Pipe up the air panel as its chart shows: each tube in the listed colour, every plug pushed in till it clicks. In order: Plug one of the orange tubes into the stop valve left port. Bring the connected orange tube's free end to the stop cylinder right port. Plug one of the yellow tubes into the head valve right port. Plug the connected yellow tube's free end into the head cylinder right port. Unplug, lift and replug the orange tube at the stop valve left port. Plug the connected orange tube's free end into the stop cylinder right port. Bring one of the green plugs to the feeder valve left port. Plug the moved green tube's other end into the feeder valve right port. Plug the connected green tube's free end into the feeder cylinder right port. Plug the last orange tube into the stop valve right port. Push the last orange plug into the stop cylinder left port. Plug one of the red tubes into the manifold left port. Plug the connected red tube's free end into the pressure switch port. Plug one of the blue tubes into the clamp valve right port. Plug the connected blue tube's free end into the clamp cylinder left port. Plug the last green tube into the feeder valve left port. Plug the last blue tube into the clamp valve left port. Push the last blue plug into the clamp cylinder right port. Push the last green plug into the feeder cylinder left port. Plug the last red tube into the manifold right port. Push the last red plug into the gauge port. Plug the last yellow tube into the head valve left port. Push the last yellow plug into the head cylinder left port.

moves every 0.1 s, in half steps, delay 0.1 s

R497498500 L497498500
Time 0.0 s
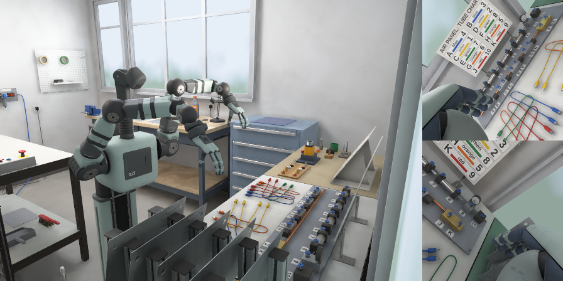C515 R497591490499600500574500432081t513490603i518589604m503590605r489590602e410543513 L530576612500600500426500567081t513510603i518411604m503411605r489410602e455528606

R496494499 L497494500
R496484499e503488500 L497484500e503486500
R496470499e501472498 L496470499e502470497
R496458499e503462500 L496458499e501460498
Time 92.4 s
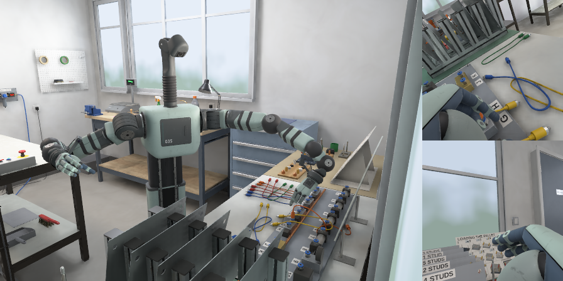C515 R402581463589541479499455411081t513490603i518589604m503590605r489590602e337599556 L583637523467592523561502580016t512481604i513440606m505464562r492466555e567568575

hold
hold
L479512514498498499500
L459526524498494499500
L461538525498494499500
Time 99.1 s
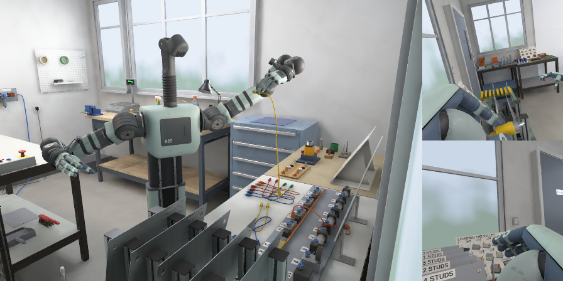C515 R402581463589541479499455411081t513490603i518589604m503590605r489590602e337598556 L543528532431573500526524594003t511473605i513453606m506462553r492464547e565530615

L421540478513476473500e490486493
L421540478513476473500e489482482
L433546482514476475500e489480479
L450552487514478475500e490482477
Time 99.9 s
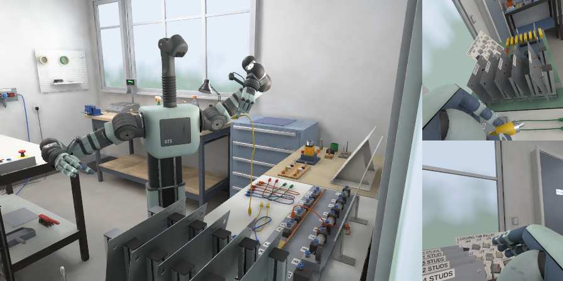C515 R402581462589541479499455411081t513490603i518589604m503590605r489590602e337598556 L526550525464593500496498600003t511473605i513453606m506462553r492464547e561524612

L566554523515476474500
L566550523515478474500
L564550521516478472500
L564552521516476472500
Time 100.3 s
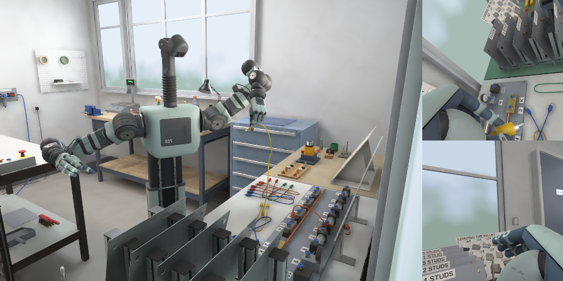C515 R402581463589541479499455411081t513490603i518589604m503590605r489590602e337598556 L542564530484598508474488596003t511473605i513453606m506462553r492464547e561524612

L565552520513476473500
L565552520515476474500e486482492
L565554520515476474500t502481494r500499500e480474487
L565552520515476474500e477472480
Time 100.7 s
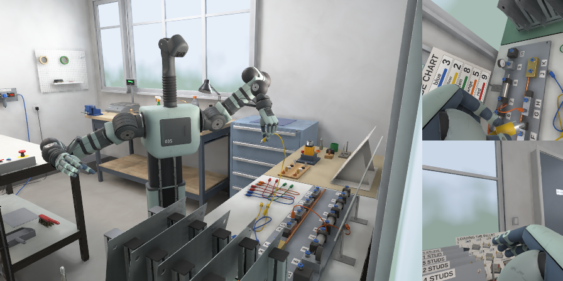C515 R402581463589541479499455411081t513490603i518589604m503590605r489590602e337598556 L555574534499599517457484589003t511473605i513453606m506462553r492464547e559522611

L564554519515476474500e473472472
L565554520515478471500e476478462
L565554520515478471500e476482452
L565554520515476474500e479488441
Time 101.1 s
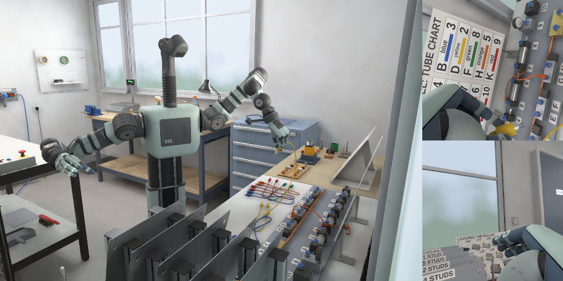C515 R402581463589541479499455411081t513490603i518589604m503590605r489590602e337599556 L570586538515594530439486578003t510473605i513453606m506462553r492463547e554517605

L564556519514476475500e477492432
L564556519515478474500e479502421
L564558519513478473500e489520416
L559564518513476473500e484530405
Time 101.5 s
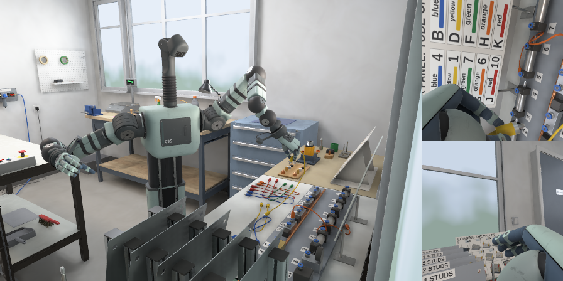C515 R402581462589541479499455411081t513490603i518589604m503590605r489590602e337598556 L585598542527586544423491564003t510473605i513453606m506462553r492463547e549515591

L555570517513478477500e484542405
L552574514512484481500
L549584515507490488500
L547592518
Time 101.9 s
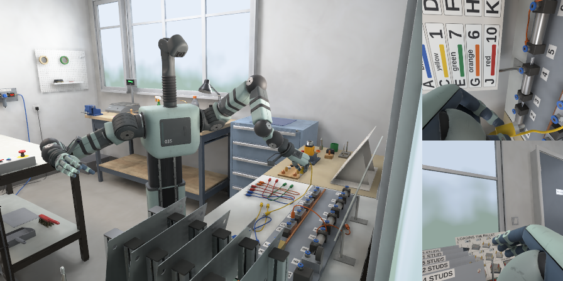C515 R402581462589541479499455411081t513490603i518589604m503590605r489590602e337599556 L599616545532576557414499550003t510473605i513453606m506462553r492463547e549528569

L539590518
L527580513
L514552508
L505520504
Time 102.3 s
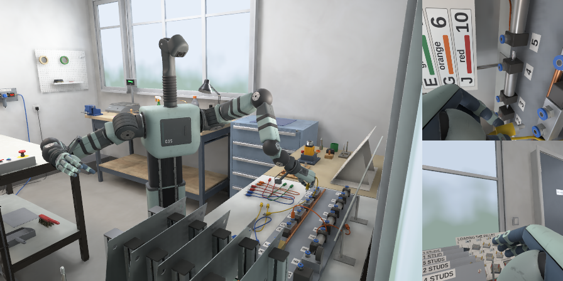C515 R402581463589541479499455411081t513490603i518589604m503590605r489590602e337599556 L605633548533575557413500550003t510473605i513453606m506462553r492463547e553540564

hold
hold
hold
L503512502t504481493
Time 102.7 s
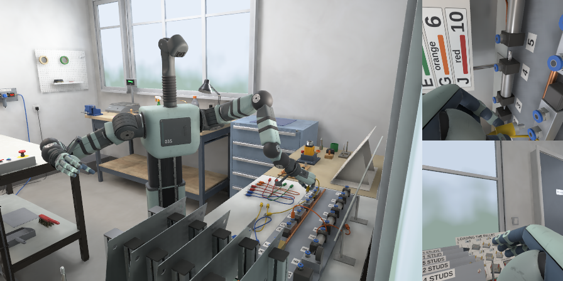C515 R402581463589541479499455411081t513490603i518589604m503590605r489590602e337599556 L605633548533575557414500550003t510473605i513453606m506462553r492463547e553540564

L506522505
L505516504
hold
hold
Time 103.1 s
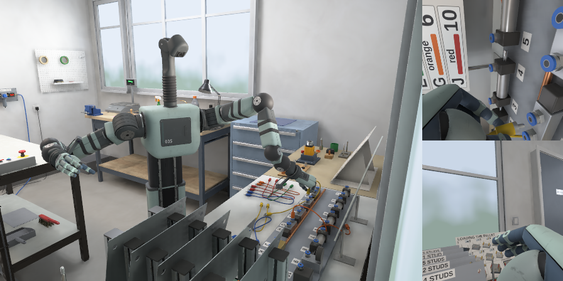C515 R402581462589541479499455411081t513490603i518589604m503590605r489590602e337599556 L606636548533575557414500550003t511473605i513452606m506462553r492463547e554543564

hold
L500500503
hold
L502502504
hold
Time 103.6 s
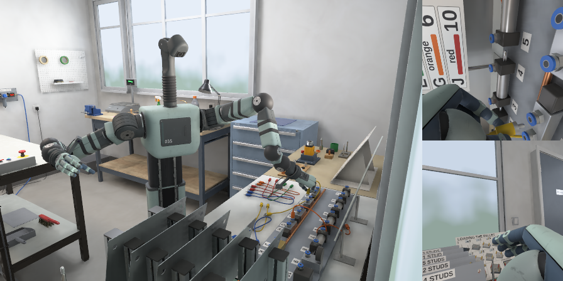C515 R402581463589541479499455411081t513490603i518589604m503590605r489590602e337599556 L606636548533575557414500550003t511473605i513452606m506462553r492463547e554543564

hold
hold
L499502502499500494500
L497508500500500487500
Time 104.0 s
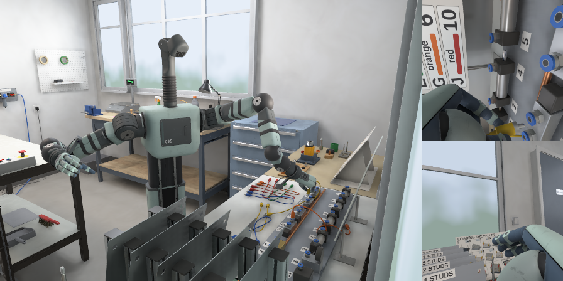C515 R402581463589541479499455411081t513490603i518589604m503590605r489590602e337599556 L606637548533575557414500550003t511473605i513452606m506462553r492463547e554543564

L496510499499500484500
L495508496498500486500
L498508499
L499510502
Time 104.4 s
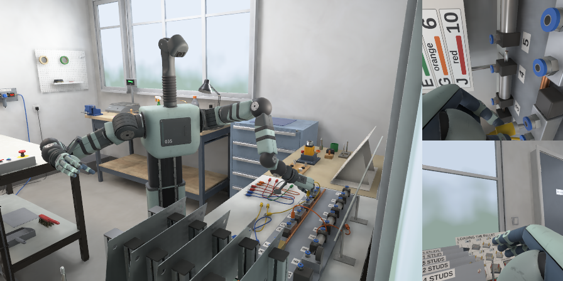C515 R402581462589541479499455411081t513490603i518589604m503590605r489590602e337599556 L606639547541572556414509550003t511473605i513452606m506462553r492463547e551547559

L499510504498500499500
L499508504498500496500
L499510504498500496500
L499512502497500498500
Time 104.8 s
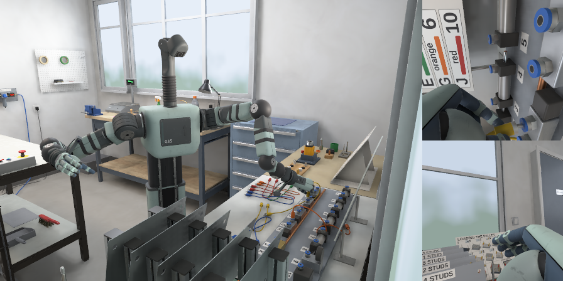C515 R402581463589541479499455411081t513490603i518589604m503590605r489590602e337599556 L606640547543571556414512550002t510472604i513452606m506462553r492463547e551549558

L499512502t506482494
hold
hold
L499502504500500503500
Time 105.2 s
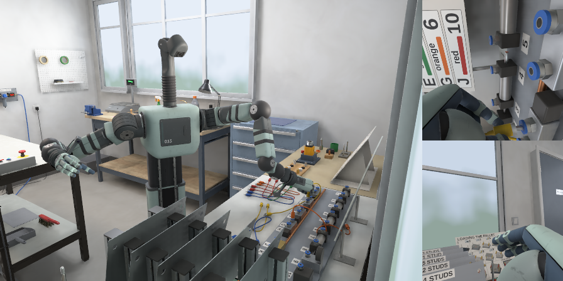C515 R402581463589541479499455411081t513490603i518589604m503590605r489590602e337598556 L606640547544571555414514550002t508471604i513452606m506462553r492463547e550550557

L499494504501500506500
L502488504502500507500
L502484504
L500488503502500501500
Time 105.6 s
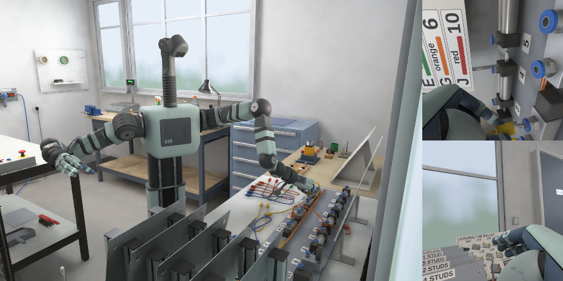C515 R402581462589541479499455411081t513490603i518589604m503590605r489590602e337599556 L606638547541572556414510550003t511472605i513452606m506462553r492463547e551548558

L500494503
hold
hold
L500502503505500496500
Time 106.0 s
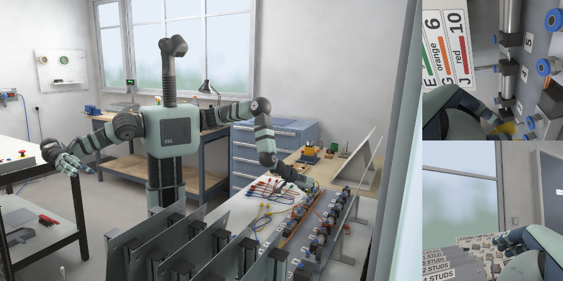C515 R402581462589541479499455411081t513490603i518589604m503590605r489590602e337599556 L606637547541572556414510550003t512473605i513452606m506462553r492463547e551547559

L500506503510500493500
L500506500512500491500
L500506500510500493500
L499508502506500495500
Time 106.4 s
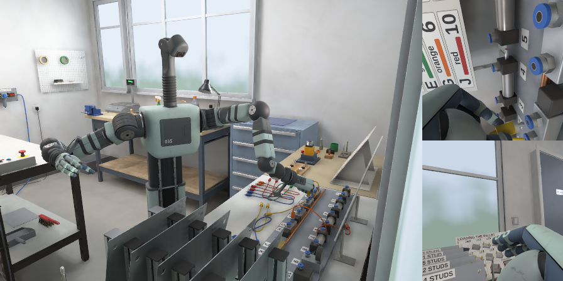C515 R402581462589541479499455411081t513490603i518589604m503590605r489590602e337599556 L606638547544565561415511551003t512473605i513452606m506462553r492463547e548550555

L500508503
L499510504498500499500
L499508504497500498500
L498510503498500496500
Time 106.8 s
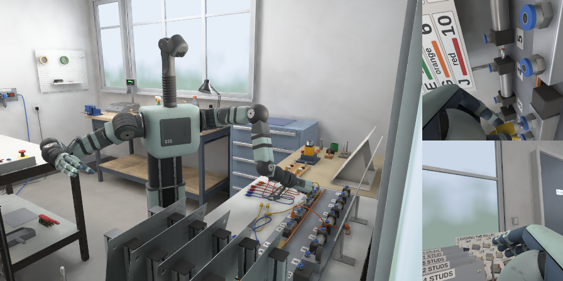C515 R402581463589541479499455411081t513490603i518589604m503590605r489590602e337599556 L605640547546563562415512551003t512472605i513452606m506462553r492463547e547553553

L499512502498500496500
L500510503
hold
L502506504499500502500
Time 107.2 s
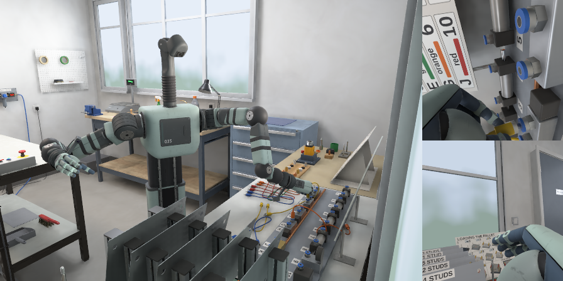C515 R402581462589541479499455411081t513490603i518589604m503590605r489590602e337599556 L605640547548563562415515551003t511472604i513452606m506462553r492463547e546555552

hold
hold
L501510506t505479492i504523489
L500512507498500499500t506472487i506529484
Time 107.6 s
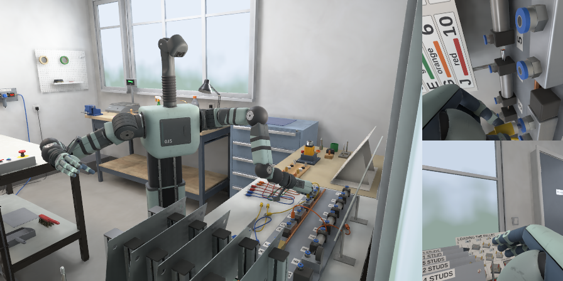C515 R402581463589541479499455411081t513490603i518589604m503590605r489590602e337599556 L605640547548563561415515551002t510472604i513452606m506462553r492463547e546555552

L500514507497500498500t506471487i506530483
L500516507t507472487i506531483
L500514507497500500500i506530483
L498512506499500502500
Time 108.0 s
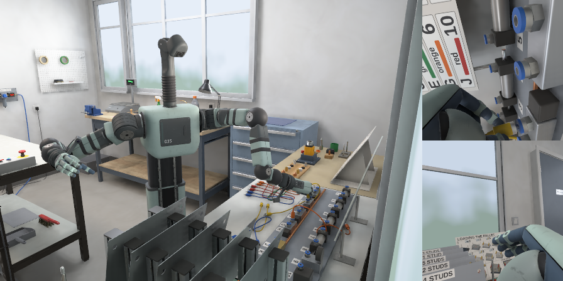C515 R402581462589541479499455411081t513490603i518589604m503590605r489590602e337598556 L605641547549562560416518551001t509471604i513452606m506462553r492463547e546557552

hold
L500512507
hold
L500516507499500502500
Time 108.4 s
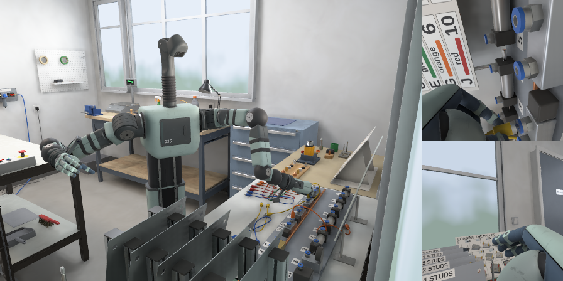C515 R402581462589541479499455411081t513490603i518589604m503590605r489590602e337599556 L605641547550562560416518551001t509471604i513451606m506462553r492463547e546557552

L498520506498500499500
L497522508498500499500
L497522508497500500500t511474488
L500516507
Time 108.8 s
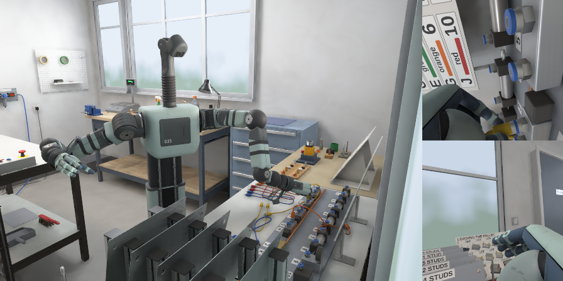C515 R402581462589541479499455411081t513490603i518589604m503590605r489590602e337599556 L605642547552562559416521551001t508470604i513451606m506462553r492463547e546559551

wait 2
L500516507
L500514507t508480492i505524489
L499508504t503493498i501509497e494500495
L500500503t500501500i500499500e490496493
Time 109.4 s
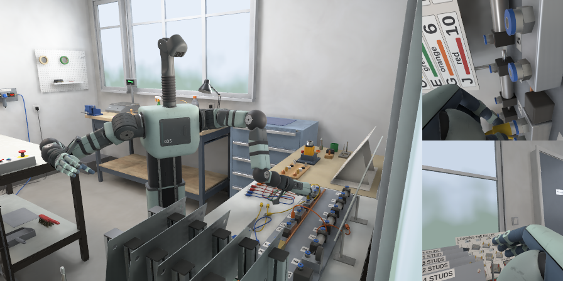C515 R402581463589541479499455411081t513490603i518589604m503590605r489590602e337598556 L605642547552562559416522550001t508470604i513451606m506462553r492463547e545559551

L500500503e494496495
L500498503e495498496
L494492498t501500500i500500499e489492494
L488482489t501503500i500498500e483490489
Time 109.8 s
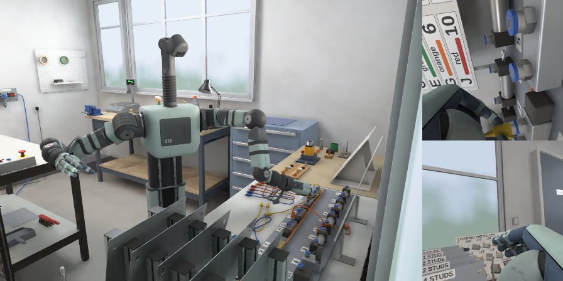C515 R402581462589541479499455411081t513490603i518589604m503590605r489590602e337599556 L605642547551563559416521550004t508472604i513449606m506462553r492463547e543557549

L480466477t502507500i500493499m500501502r500501502e471474485
L475456473500500503500t502509500i499491499m500502504r500502505e464462485
L481454478500498513500t503507500m500502505r500502506e480444503
L490454487499498524500t503503501i500497500m500500506r500501505
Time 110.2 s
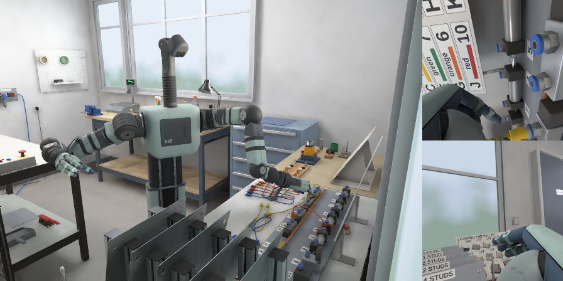C515 R402581462589541479499455411081t513490603i518589604m503590605r489590602e337599556 L601636542551563559416520550012t510478604i513443606m506463555r492465549e538552547

L496454492497498533500m500499505r500501504
L498456496499498537500
L494456495498500539500
L486458495498500539500m500500501
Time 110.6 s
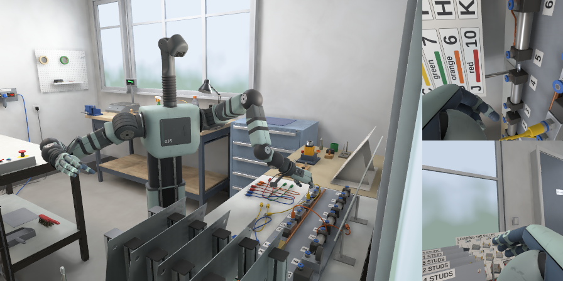C515 R402581463589541479499455411081t513490603i518589604m503590605r489590602e337598556 L599626540534573559413501549017t513481605i513440605m506463561r492466555e541536555

L476468495499498537500
L471478495498498536500
L465488496495502536500
L462494496489504537500
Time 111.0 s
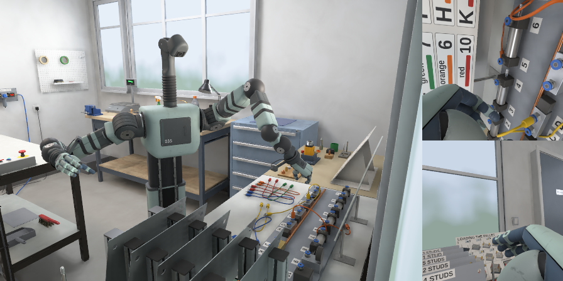C515 R402581462589541479499455411081t513490603i518589604m503590605r489590602e337598556 L593620538512581558416477549016t513481605i513440606m506464562r492466555e545527565

L461498498486504535500
L463502499486504535500
L461506498486504535500
L461506498486504535500
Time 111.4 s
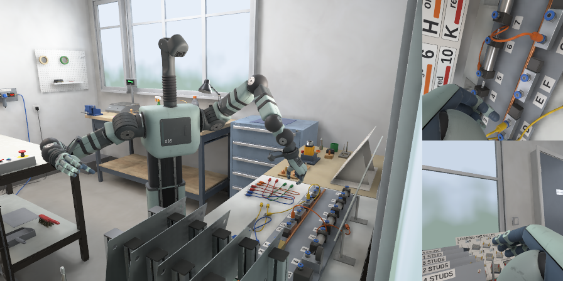C515 R402581463589541479499455411081t513490603i518589604m503590605r489590602e337598556 L584619537491586551427460555016t513481605i513440606m506464562r492466555e550524575

L461506498485504533500
L461506498481506531500
L460506500478506529500
L462506501474506528500
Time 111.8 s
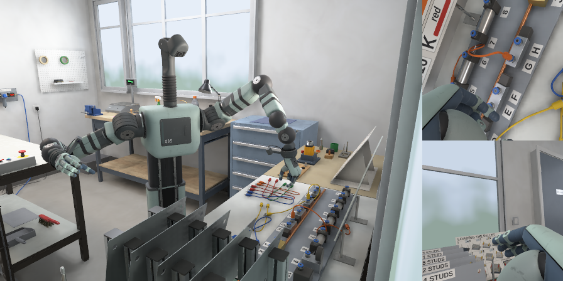C515 R402581462589541479499455411081t513490603i518589604m503590605r489590602e337598556 L573621535470587539442450565016t513481605i513440606m506464562r492466555e558526588

L460508500472508527500e538532562
L461510498473508525500e537538561
L463512499473506525500e533542555
L463514499472506524500
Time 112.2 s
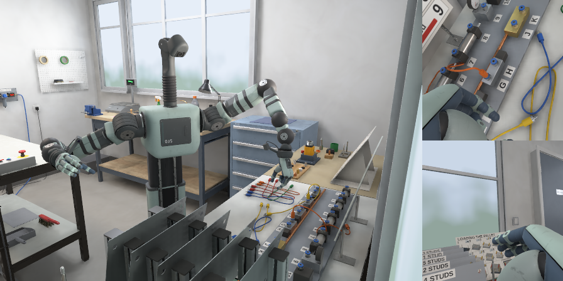C515 R402581463589541479499455411081t513490603i518589604m503590605r489590602e337599556 L565623534456586526454454576016t513481605i513440606m506464562r492466555e564531598

L464518500470506520500
L466522502466506515500
L469528501463504512500
L472532501464502510500
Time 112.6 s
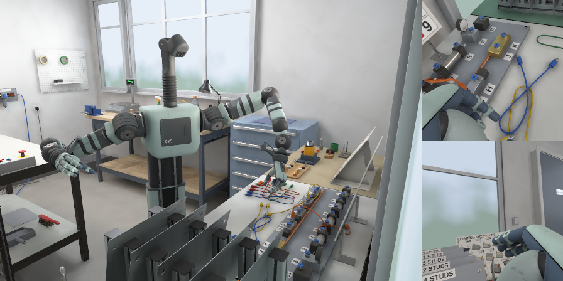C515 R402581463589541479499455411081t513490603i518589604m503590605r489590602e337598556 L557627533445583509464467587016t513481605i513440606m506464562r492466555e570542610

L478536503464504510500
L483538502463504509500
L489542504464502508500
L494538505468502509500
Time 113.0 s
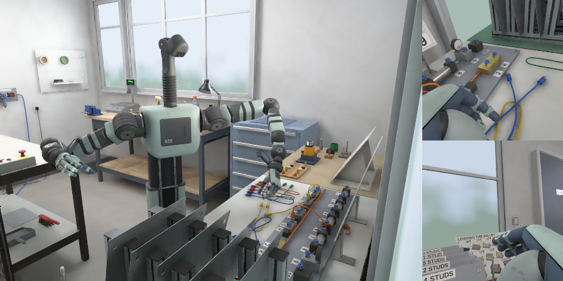C515 R402581463589541479499455411081t513490603i518589604m503590605r489590602e337598556 L551635532438578489469489594016t513481605i513440606m506464562r492466555e573556620

L499522504481502505500
hold
hold
hold
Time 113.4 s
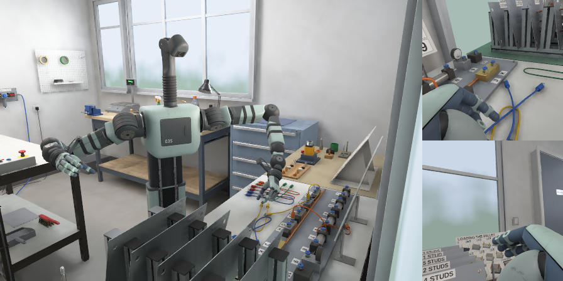C515 R402581463589541479499455411081t513490603i518589604m503590605r489590602e337598556 L551640532436573478470502595016t513481605i513440606m506464562r492466555e574563622

hold
hold
L499498502
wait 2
L499486502
L500472503
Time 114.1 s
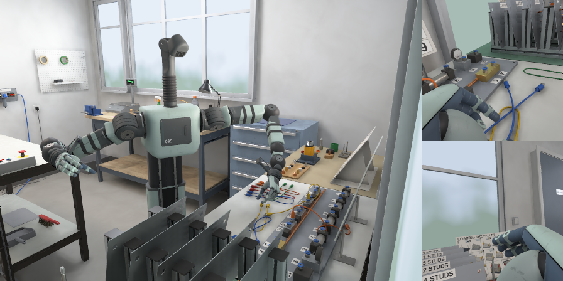C515 R402581463589541479499455411081t513490603i518589604m503590605r489590602e337598556 L551640532436573478470502595016t513481605i513440606m506464562r492466555e574563622

L508460506
L518452509e488534551
L537466514500504500500e490538540
L557490518500506500500
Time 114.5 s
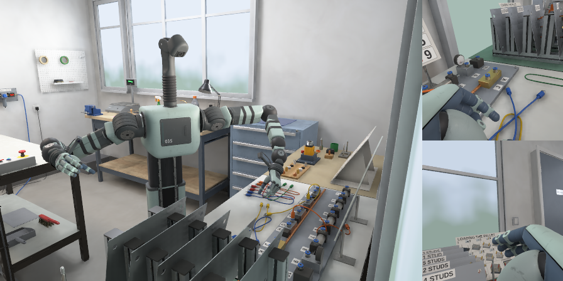C515 R402581463589541479499455411081t513490603i518589604m503590605r489590602e337598556 L553632533435573478470502595016t513481605i513440606m506464562r492466555e572566630

L567520518500508500500
L569542518500510500500
L555562514500512500500
L534570508500510500500
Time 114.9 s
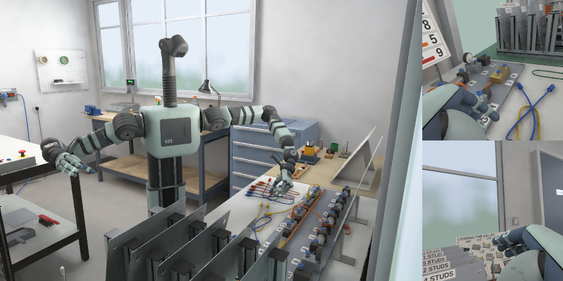C515 R402581463589541479499455411081t513490603i518589604m503590605r489590602e337598556 L567635536434573482475502597016t513481605i513440606m506464562r492466555e573564626

L515564507500508500500
L504550505500506500500
L498526503
L499508502
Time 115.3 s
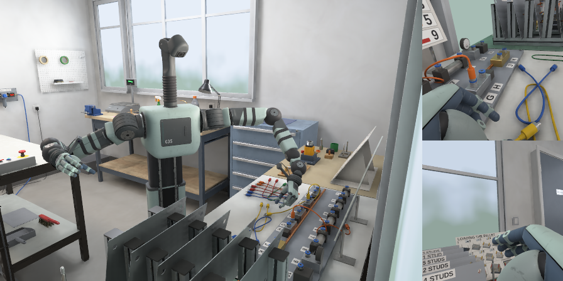C515 R402581462589541479499455411081t513490603i518589604m503590605r489590602e337599556 L572649538433573487482502598016t513481605i513440606m506464562r492466555e575567613

hold
hold
L478502496498490499500t500497500i500502500
L457510490498478499500t500495499i500504499
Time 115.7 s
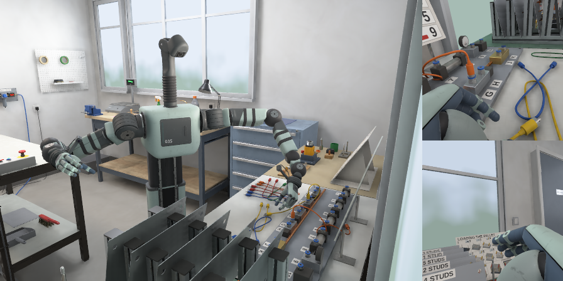C515 R402581463589541479499455411081t513490603i518589604m503590605r489590602e337599556 L572650538433573487482502598016t513481605i513440606m506464562r492466555e575567612

L453520489498474499500t501488497i501511497m500500499r500500499
L460528492499476502500t500498500i500502500m499500500r500500501
L475526496499486502500t501494499i501506499m500500499r500500499
L488520499t499505501i499496501m500500501r500500501
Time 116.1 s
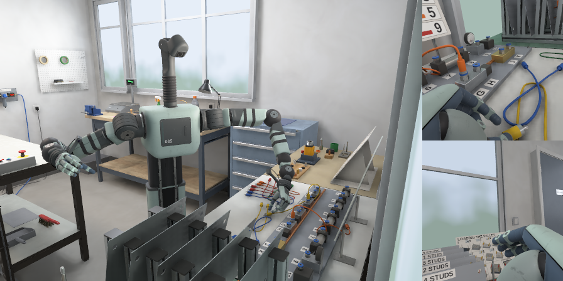C515 R402581463589541479499455411081t513490603i518589604m503590605r489590602e337599556 L563654535437573475466503594005t513473603i513447604m505464562r492466555e575569615

L497510500i499497501
hold
hold
Lt500502501
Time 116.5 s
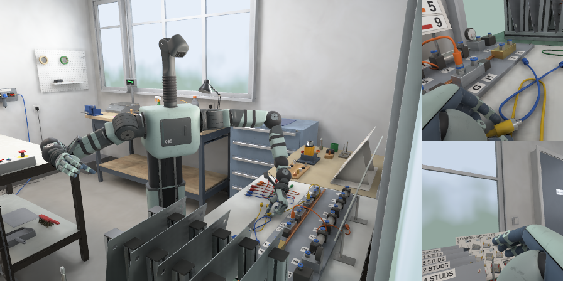C515 R402581462589541479499455411081t513490603i518589604m503590605r489590602e337599556 L562657534437573473464503593010t513476604i513444605m505464562r492466556e575570613

Lt500502501
hold
Lt500502500
Lt500499500i500502500
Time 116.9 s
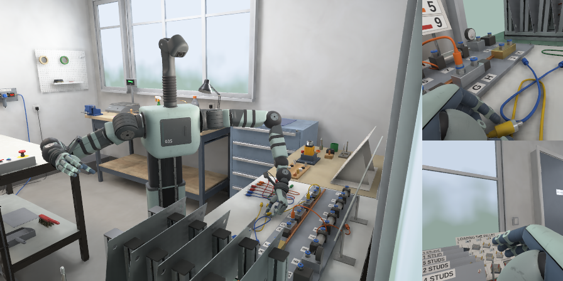C515 R402581463589541479499455411081t513490603i518589604m503590605r489590602e337599556 L562657535437573473464503593012t513478605i513443606m505464562r492466556e575570613

L502500501t499495500i500505500
L503498502t500494500i501506500
Lt500494500i501506500
Lt500494500i501506500
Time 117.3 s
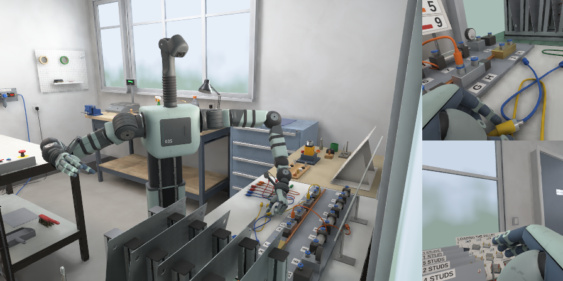C515 R402581463589541479499455411081t513490603i518589604m503590605r489590602e337599556 L562657535437573474464503593005t513474605i513448606m505464562r492466556e575570613

Lt500498499i500503499
Lt500491497i501509497m500500499r500500498
Lt501485494i502514494m500500497
Lt502482493i503517493r500500497
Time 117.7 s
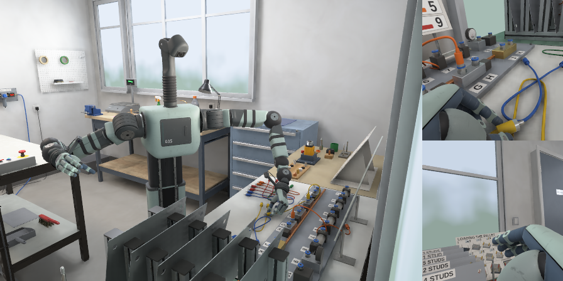C515 R402581463589541479499455411081t513490603i518589604m503590605r489590602e337599556 L562657535437573474464503593003t513473605i513450606m505464562r492466556e575570613

Lm500500497
Lt502483494i503517493m500500497r500500498
Lr500500498
Lm500500497r500500498
